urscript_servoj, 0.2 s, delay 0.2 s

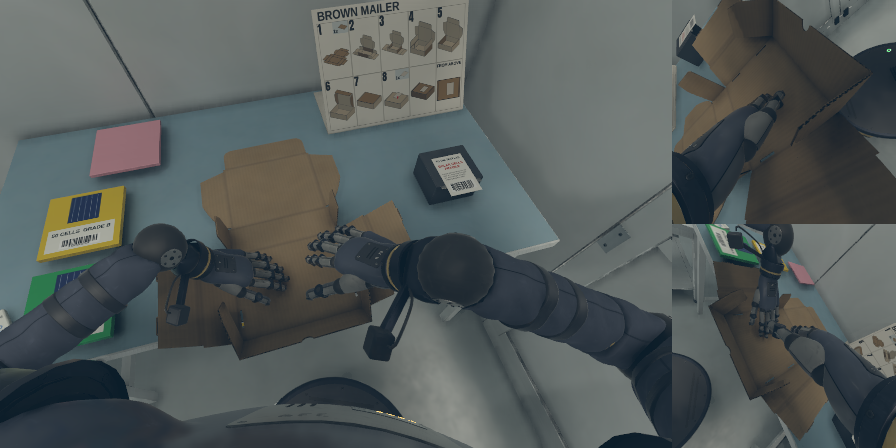R joints 35 31 -66 139 33 -83 28, 308 2 973, 0 0 -100, 53 85 0, 38, tips 73 85 87, 24 131 110, 4 145 110, -17 141 101, -39 122 86. L joints -8 48 -20 119 52 -69 -37, 327 243 815, -7 23 -97, -36 90 24, 30, tips 56 -104 74, 26 -143 97, 5 -154 101, -18 -145 98, -39 -123 85. Torso joints 778. Base. Head 7 58. Camera 115 7 1475, 52 6 -85, 12 -99 0
servoj([0.6109, 0.5362, -1.1480, 2.4295, 0.5681, -1.4561, 0.4840]) # right
rq_move(153) # right
set_thumb([0.073, 0.085, 0.087]) # right
set_index([0.024, 0.131, 0.110]) # right
set_middle([0.004, 0.145, 0.110]) # right
set_ring([-0.017, 0.141, 0.101]) # right
set_little([-0.039, 0.122, 0.086]) # right
servoj([-0.1467, 0.8291, -0.3573, 2.0784, 0.9072, -1.2112, -0.6486]) # left
rq_move(176) # left
set_thumb([0.056, -0.104, 0.074]) # left
set_index([0.026, -0.143, 0.097]) # left
set_middle([0.005, -0.154, 0.101]) # left
set_ring([-0.018, -0.145, 0.098]) # left
set_little([-0.039, -0.123, 0.085]) # left
set_torso([0.778])
set_base([0.000, 0.000, 0.0000])
set_head([0.1188, 1.0185])

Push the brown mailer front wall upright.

servoj([0.6151, 0.5329, -1.1456, 2.4231, 0.5750, -1.4561, 0.4819]) # right
rq_move(0) # right
set_thumb([0.019, -0.011, 0.124]) # right
set_index([0.021, 0.107, 0.124]) # right
set_middle([0.004, 0.107, 0.126]) # right
set_ring([-0.012, 0.108, 0.121]) # right
set_little([-0.028, 0.105, 0.102]) # right
servoj([-0.1004, 0.8069, -0.4096, 2.0490, 0.8458, -1.2930, -0.6117]) # left
rq_move(216) # left
set_thumb([0.056, -0.103, 0.075]) # left
set_index([0.027, -0.143, 0.098]) # left
set_middle([0.004, -0.130, 0.121]) # left
set_ring([-0.018, -0.144, 0.098]) # left
set_little([-0.040, -0.123, 0.084]) # left
set_torso([0.777])
set_base([0.000, 0.000, -0.0006])
